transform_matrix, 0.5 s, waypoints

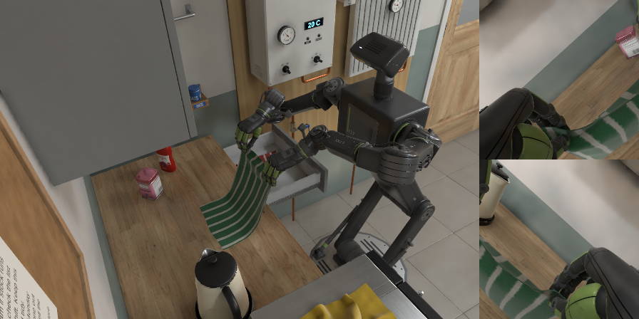R 491 -180 1135, 37 10 -92, 89 24 38, 0, tips 16 44 122, 21 58 126, 4 57 125, -13 52 122, -27 54 110. L 496 20 1136, 36 -8 -93, -91 21 -37, 0, tips 17 -46 122, 22 -58 126, 4 -54 124, -13 -50 122, -28 -53 109. Base. Camera 939 875 2002, -28 -73 -62, -90 43 -9
right matrix: -0.256 0.893 0.371 0.491 0.967 0.236 0.098 -0.180 0.000 0.384 -0.923 1.135; gripper: 0.000; thumb: 0.016 0.044 0.122; index: 0.021 0.058 0.126; middle: 0.004 0.057 0.125; ring: -0.013 0.052 0.122; little: -0.027 0.054 0.110
left matrix: -0.222 -0.907 0.359 0.496 -0.975 0.208 -0.078 0.020 -0.004 -0.367 -0.930 1.136; gripper: 0.000; thumb: 0.017 -0.046 0.122; index: 0.022 -0.058 0.126; middle: 0.004 -0.054 0.124; ring: -0.013 -0.050 0.122; little: -0.028 -0.053 0.109
base: 0.000 0.000 0.000

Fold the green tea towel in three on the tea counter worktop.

right matrix: -0.255 0.900 0.353 0.491 0.967 0.235 0.099 -0.181 0.007 0.366 -0.930 1.165; thumb: 0.018 0.063 0.112; index: 0.020 0.041 0.119; middle: 0.005 0.051 0.122
left matrix: -0.221 -0.912 0.345 0.497 -0.975 0.207 -0.079 0.019 0.001 -0.354 -0.935 1.165; thumb: 0.018 -0.064 0.112; index: 0.020 -0.041 0.119; middle: 0.005 -0.050 0.122
